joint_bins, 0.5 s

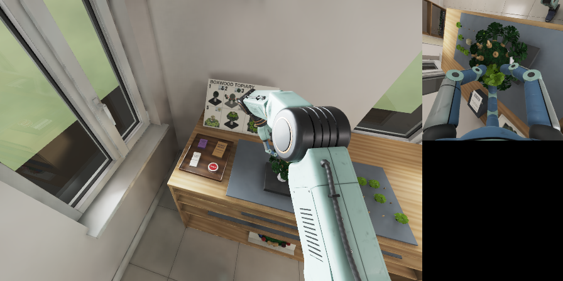R joints -21 54 64 -36 88 -44, 561 59 1007, -17 -67 -72, 17 70 -69, 30, tips 0 -20 147, 20 13 146, -22 13 147. Torso joints 320. Base. Head 15 48. Camera 44 230 1570, 65 17 -74, 26 -97 0

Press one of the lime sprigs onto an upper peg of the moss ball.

129 128 130 128 126 128 28 128 128 128 128 127 128 129 128 128 128 128 128 128 128 128
